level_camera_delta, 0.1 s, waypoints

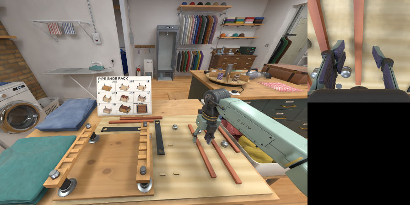R 246 441 353, 0 100 0, -100 0 -4, 57. Base. Camera 510, 0 52 85, 100 0 0

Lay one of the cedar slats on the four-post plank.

R500512501500500500483 B500500500
